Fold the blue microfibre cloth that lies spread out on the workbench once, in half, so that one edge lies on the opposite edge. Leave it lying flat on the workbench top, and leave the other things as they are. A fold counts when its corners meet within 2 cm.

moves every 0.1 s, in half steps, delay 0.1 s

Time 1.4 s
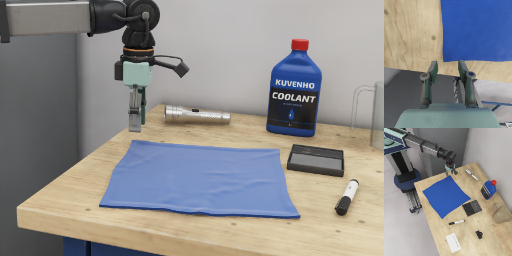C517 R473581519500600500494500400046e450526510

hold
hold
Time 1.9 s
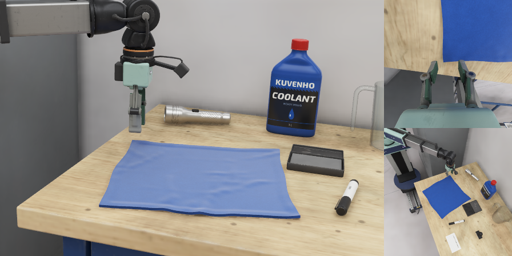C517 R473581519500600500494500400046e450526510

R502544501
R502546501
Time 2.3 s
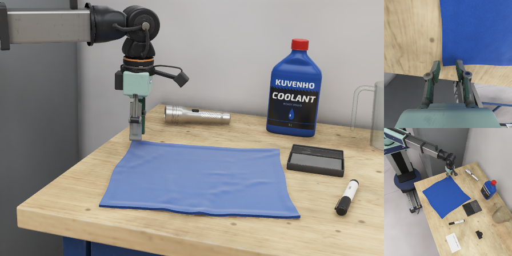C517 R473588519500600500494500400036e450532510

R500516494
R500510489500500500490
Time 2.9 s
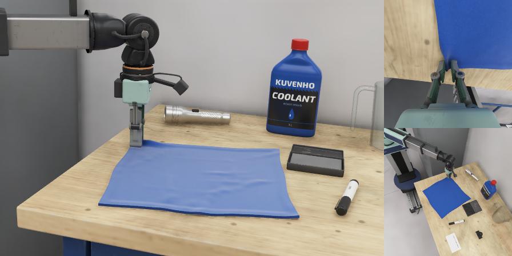C517 R473590517500600500494500400008e450533508

R500508487
hold
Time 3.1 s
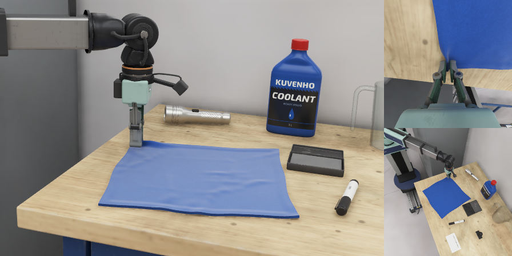C517 R473590516500600500494500400008e450533507

R499508496
hold
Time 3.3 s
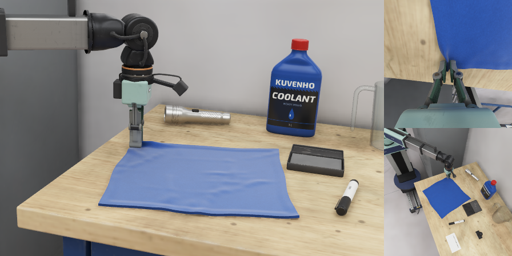C517 R473590515500600500494500400008e450533507

hold
R499490496
R499470491
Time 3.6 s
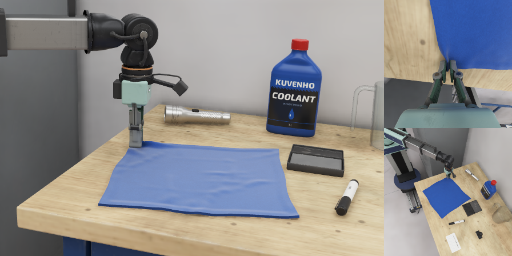C517 R473590515500600500493500400008e450533506

R499446480500500500495
R497428467
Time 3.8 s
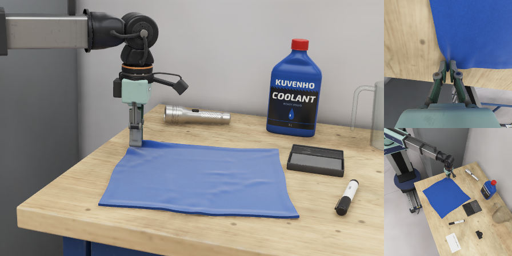C517 R473589515500600500493500400007e450532506

R493416447
R493416425
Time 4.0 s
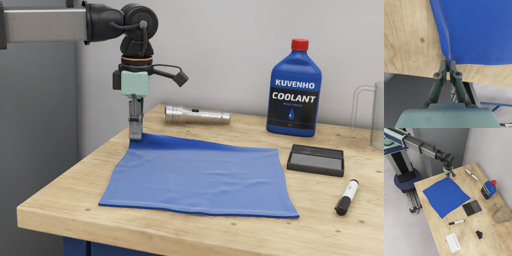C517 R473583512500600500493500400004e449527504

R491422406499498502500
R489434394
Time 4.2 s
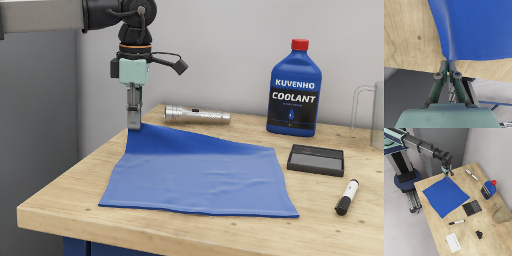C517 R472575505500600500493500400004e448518496

R488452383
R488466379
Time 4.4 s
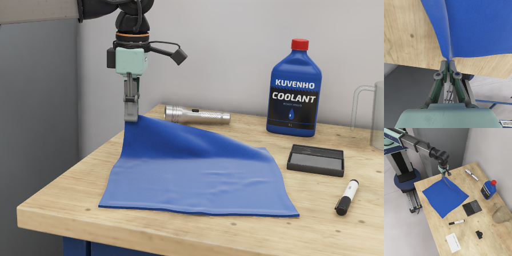C517 R472569497500600500494500400004e447514488

R489482375
R489496375
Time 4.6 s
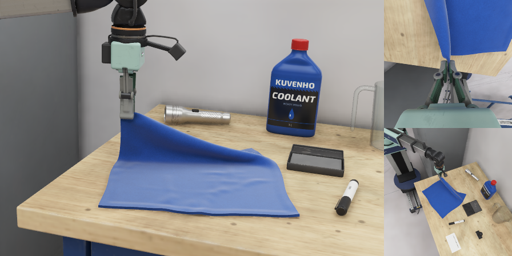C517 R470566487500600500494500400004e446513479

R487514374500498500500
R488530379
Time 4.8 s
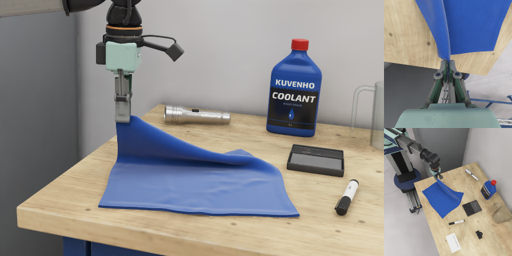C517 R470566476500600500494500400004e445513470

R490544392
R492552408498498499500
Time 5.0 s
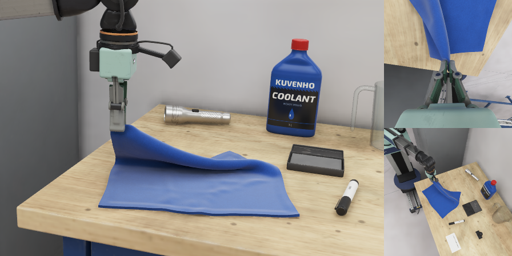C517 R469569466500600501495501400004e444516462

R493556430
R495552449
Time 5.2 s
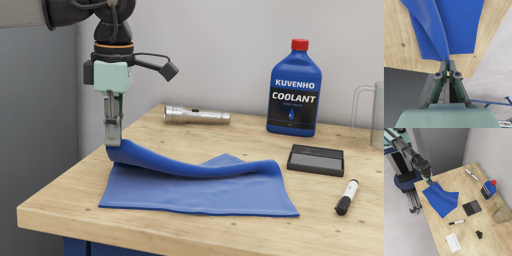C517 R468573459500600501495501400004e443520456

R496538471
hold
